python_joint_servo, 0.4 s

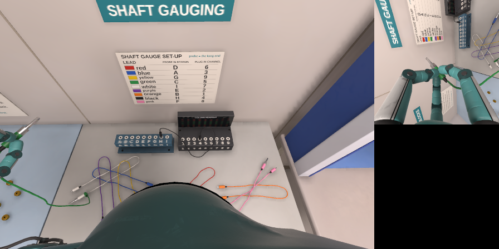R joints -83 51 113 -122 -99 -141, 321 279 1445, 76 -28 -58, -29 66 -69, 4, tips 0 -4 146, 11 6 152, -12 7 151. Torso joints 845. Base. Camera 100 -13 1728, 55 -11 -83, -20 -98 0
arm.servo_j([-1.457, 0.883, 1.977, -2.133, -1.727, -2.462])
arm.gripper.move(0.004)
arm.move_thumb(0.000, -0.004, 0.146)
arm.move_index(0.011, 0.006, 0.152)
arm.move_middle(-0.012, 0.007, 0.151)
torso.move(0.845)
base.move(0.000, 0.000, 0.000)

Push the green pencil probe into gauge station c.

arm.servo_j([-1.662, 0.695, 2.174, -2.180, -1.832, -2.447])
arm.gripper.move(0.000)
arm.move_thumb(0.000, -0.003, 0.146)
arm.move_index(-0.004, -0.002, 0.143)
arm.move_middle(0.003, -0.002, 0.142)
